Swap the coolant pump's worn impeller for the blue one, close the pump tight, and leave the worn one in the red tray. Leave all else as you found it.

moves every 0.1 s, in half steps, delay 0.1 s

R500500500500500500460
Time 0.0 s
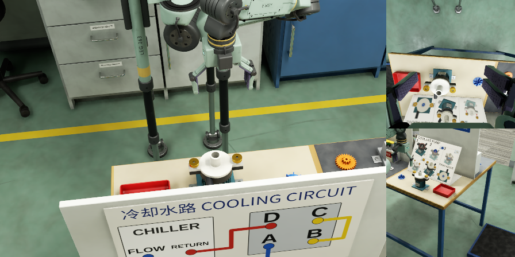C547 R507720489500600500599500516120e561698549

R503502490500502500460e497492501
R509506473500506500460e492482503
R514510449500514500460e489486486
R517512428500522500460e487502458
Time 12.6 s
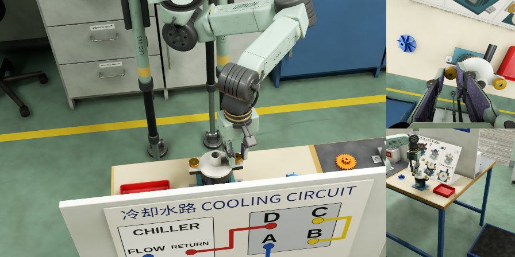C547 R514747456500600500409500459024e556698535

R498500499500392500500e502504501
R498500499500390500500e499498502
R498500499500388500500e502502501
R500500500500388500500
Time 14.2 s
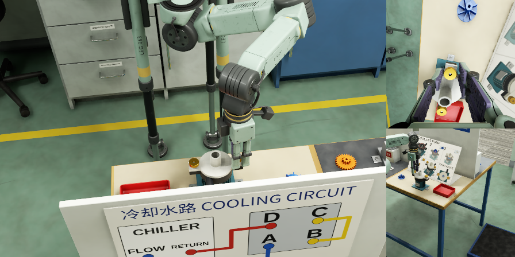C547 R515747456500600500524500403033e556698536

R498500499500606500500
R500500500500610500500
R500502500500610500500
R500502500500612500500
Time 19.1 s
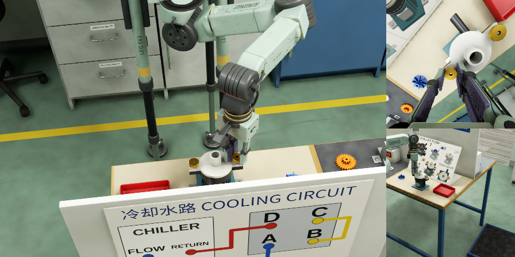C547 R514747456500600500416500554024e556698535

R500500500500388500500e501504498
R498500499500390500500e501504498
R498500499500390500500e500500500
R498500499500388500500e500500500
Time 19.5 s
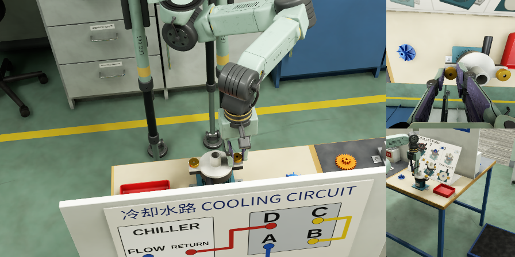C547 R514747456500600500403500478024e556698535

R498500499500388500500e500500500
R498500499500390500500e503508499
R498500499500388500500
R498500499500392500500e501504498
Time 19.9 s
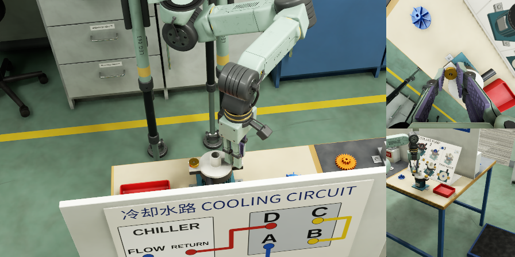C547 R514747457500600500449500414024e556699535

R498500499500390500500e500500500
R498500499500398500500
R498500499500432500500
R498502499500472500500
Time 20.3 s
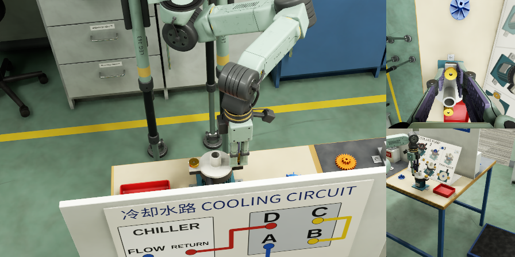C547 R514747457500600500522500403024e556697536

hold
hold
R498500499500502500515
R499500497500504500509
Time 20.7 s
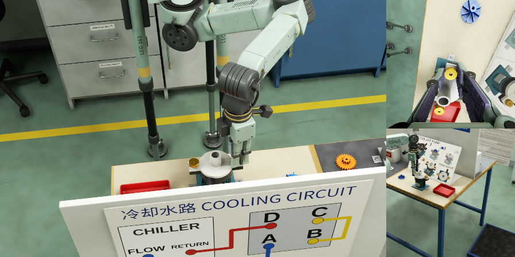C547 R514747457500600500535500406024e555696536

R501500498500508500500
R502500501500518500500
R502500501500552500500
R500498500500588500500
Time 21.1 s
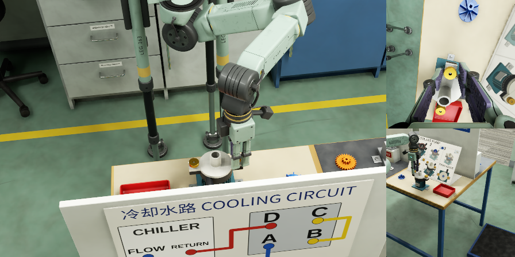C547 R514747456500600500529500404033e556696536

R500500500500606500500
R500500500500610500500e511540487
R500500500500610500500
R500500500500610500500
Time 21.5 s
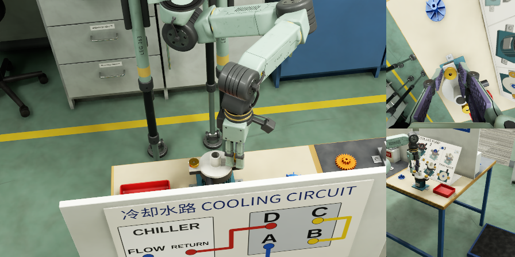C547 R514747456500600500460500408033e558703534

R500500500500610500500e503512495
R500500500500612500500e500500500
R500502500500612500500
R500502500500610500500e499496502
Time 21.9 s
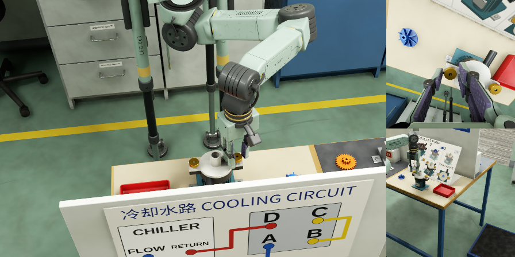C547 R514746456500600500407500464033e558706532

R500500500500608500500
R499498502500610500500
R499500502500614500500e501500503
R500500500500612500500e500492504
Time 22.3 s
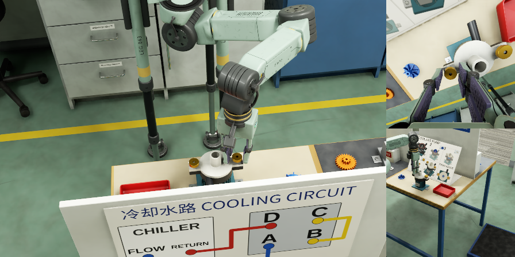C547 R514747457500600500409500541033e558708532

R500498500500612500500e500498500
R500502500500610500500e500500500
R501502498500610500500
R500500500500612500500e499496502
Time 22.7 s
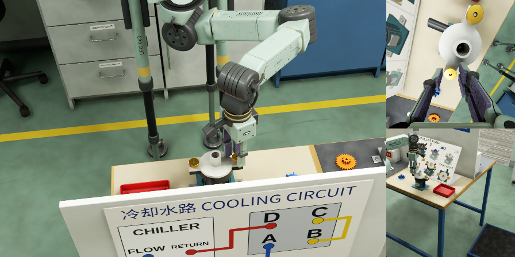C547 R514747456500600500466500594033e558707532

R500500500500612500500e500492504
R500500500500610500500
R500500500500608500500e501498503
R500502500500612500500e501500503
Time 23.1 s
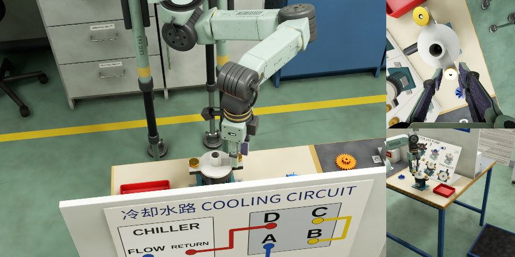C547 R514747457500600500543500590033e558707532

R499500502500612500500e500500500
R499500502500610500500e499496502
R500498500500610500500
R500498500500602500500
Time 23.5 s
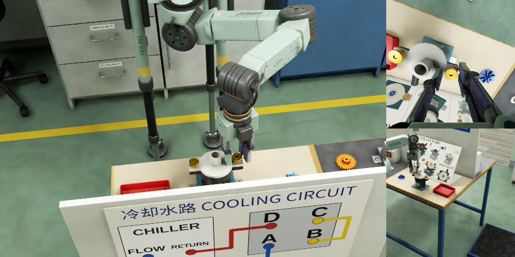C547 R514747457500600500595500531033e558707533

R501500498500568500500
hold
hold
hold
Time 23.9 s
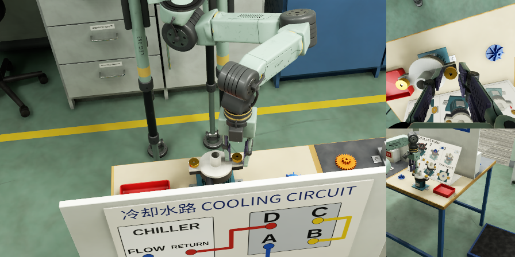C547 R514747456500600500598500483033e559710532

R500502500500498500481
hold
R500500500500492500500
R500500500500482500500
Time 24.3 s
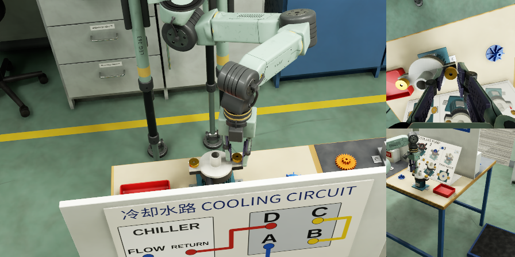C547 R514747456500600499599500484025e559710532

R500500500500448500500e496478507
R500500500500412500500
R500500500500394500500
R500498500500388500500
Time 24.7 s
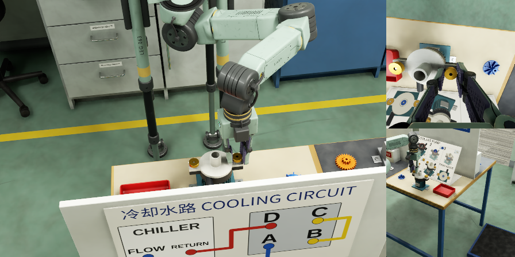C547 R514747456500600500596500528024e558706533

R500498500500388500500
R500498500500388500500
R500498500500388500500
R500498500500388500500e496488503
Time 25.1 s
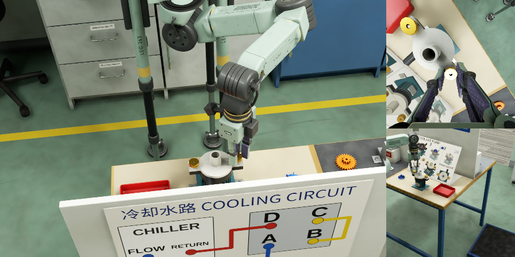C547 R514747456500600500547500588024e557700535

R500498500500390500500e500500500
R500498500500388500500e502508496
R500498500500388500500
R500498500500390500500e502502501
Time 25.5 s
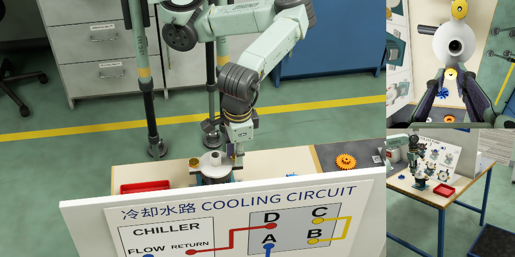C547 R514747456500600500469500595024e556698535

R500498500500390500500e501500503
R500498500500388500500e502504501
R499500502500388500500e501500503
R499500502500388500500e499494502
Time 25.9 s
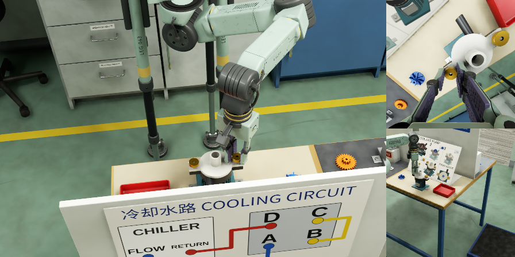C547 R514747456500600500410500545024e556698535

R499500502500390500500e502502501
R499500502500388500500e502502501
R500500500500390500500e503506499
R500500500500388500500e498494504
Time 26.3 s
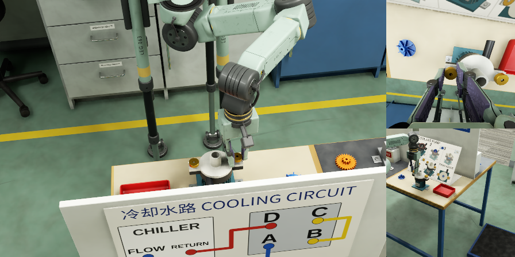C547 R514747456500600500406500467024e556698535

R500500500500390500500e500502500
R499500502500388500500e499498502
R500500500500390500500e502502501
R500498500500388500500e500500500
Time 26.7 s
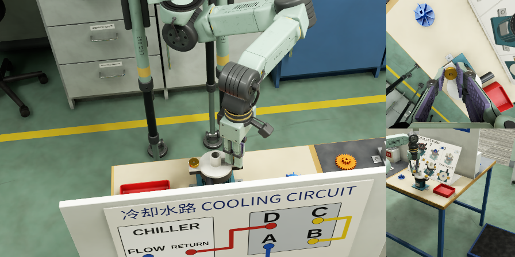C547 R514747457500600500457500410024e556698536

R500498500500388500500e499496502
R500500500500396500500e501502498
R500500500500434500500
R500500500500474500500
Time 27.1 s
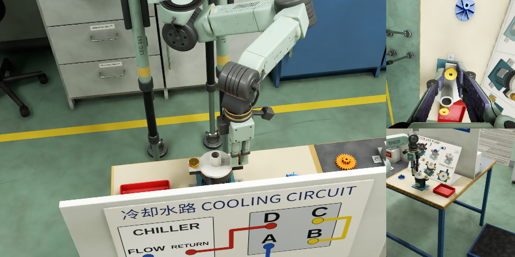C547 R514747457500600500530500405024e556698536

hold
hold
R500500500500502500514
R500500500500504500509
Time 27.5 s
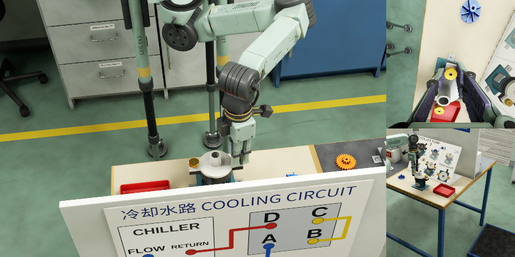C547 R514747457500600500535500406024e556698536

R500500500500508500500
R500500500500518500500
R500500500500552500500e504522491
R498500499500588500500
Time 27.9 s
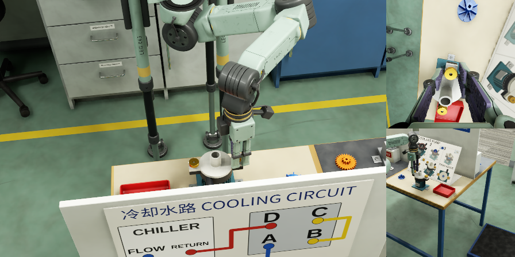C547 R514747457500600500525500403033e557699536

R500500500500608500500
R500500500500612500500
R500500500500608500500
R500500500500612500500e502508496
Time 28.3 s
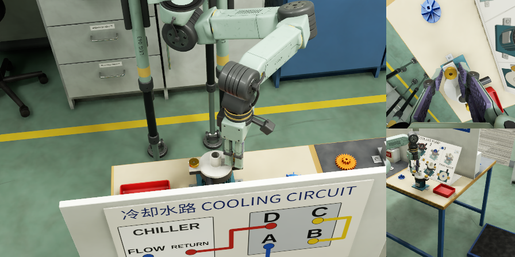C547 R514746457499600500452500412033e558705533

R500500500498612499500
R500500500498612499500e501504498
R500502500500610500500e497492501
R500502500501610498500
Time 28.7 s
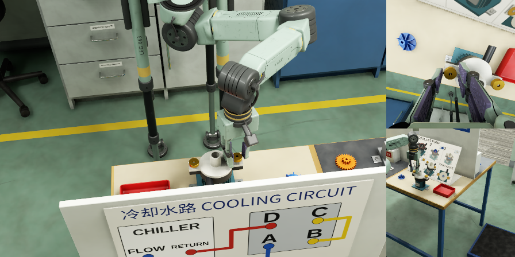C547 R514747456500600500404500474033e559707532

R500500500500610500500e500500500
R500500500500612500500e500498500
R502498501500610500500
R500498500500610500500e499496502
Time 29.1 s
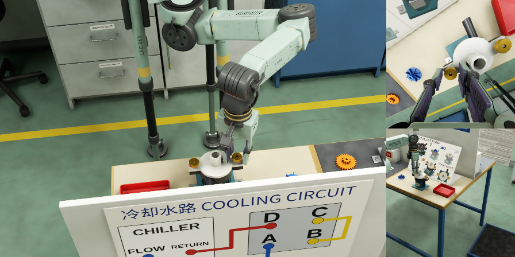C547 R514746457500600500414500551033e558706533

R498500499500610500500
R500500500500610500500e500502500
R500502500500610500500e499494502
R500500500500610500500
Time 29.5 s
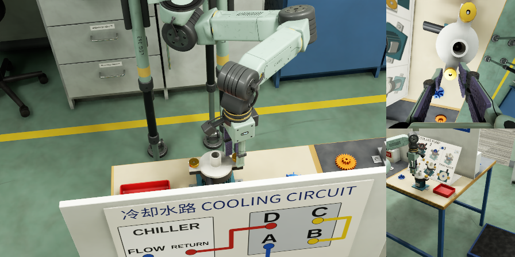C547 R514747456500600500475500597033e558707532

R500498500500612500500e500498500
R498500499500610500500e499496502
R500500500500610500500
R499502502500610500500e501506498
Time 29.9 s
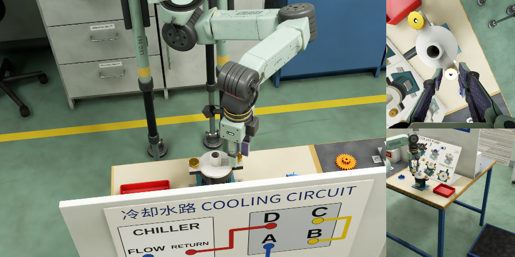C547 R514746456500600500552500585033e558706532

R500502500500610500500e499496502
R500498500500612500500
R500500500500612500500e499496502
R501502498500602500500e499492502
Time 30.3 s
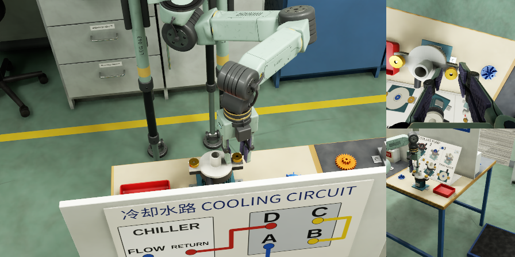C547 R514746457500600500598500522033e558708532

R500498500500564500500
R500500500500526500500
hold
hold
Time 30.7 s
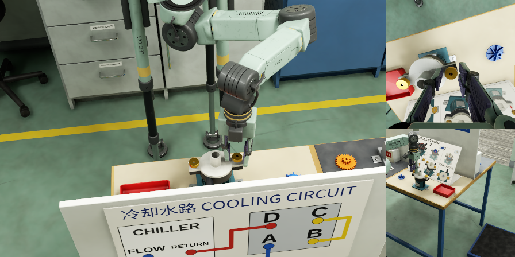C547 R514747456500600500598500483033e558707532

R500500500500498500481
hold
R500500500500492500500
R500500500500482500500
R500498500500448500500
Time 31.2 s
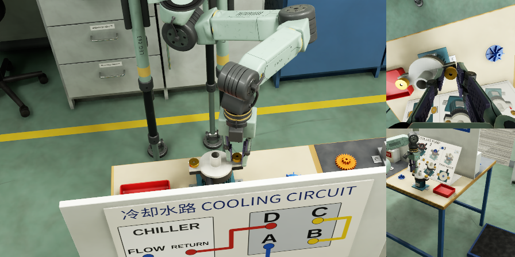C547 R514747456500600500599500485025e558707532

R500498500500412500500
R499498502500394500500
R499498502500390500500
R500496500500390500500e488460512
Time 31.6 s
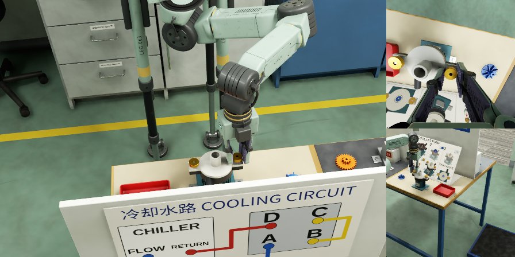C547 R514747456500600500593500538024e558703534

R500496500500388500500e492476507
R500496500500390500500e496492503
R498496499500390500500e497494501
R500496500500390500500e500500500
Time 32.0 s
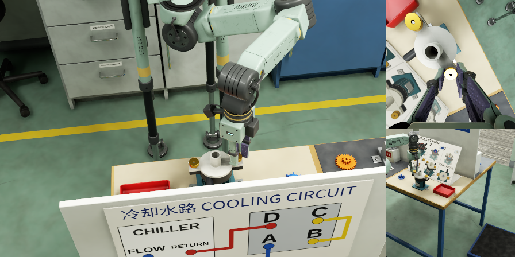C547 R514747456500600500539500592024e556698535

R500496500500390500500
R500496500500390500500e501502498
R498496499500390500500e500500500
R498494499500390500500e502508496
